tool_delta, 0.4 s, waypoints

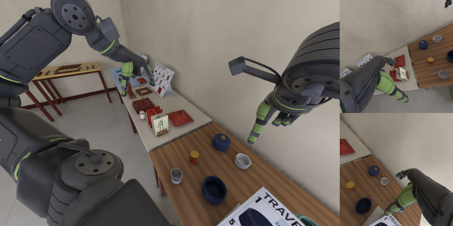R 250 232 226, 0 100 -1, 70 0 72, 96, tips 15 -12 123, 23 106 124, 6 106 125, -10 40 66, -21 39 60. L -108 178 370, 0 100 0, -70 0 -72, 96, tips 15 12 123, 23 -106 124, 6 -106 125, -10 -40 66, -21 -39 60. Base. Camera 655, 0 62 78, 100 0 0

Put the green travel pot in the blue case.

R468506522500500500489t500510501i500492501m500489500r500500500l500500500 L503505498500500500500t500500500i500500500r500500500l500500500
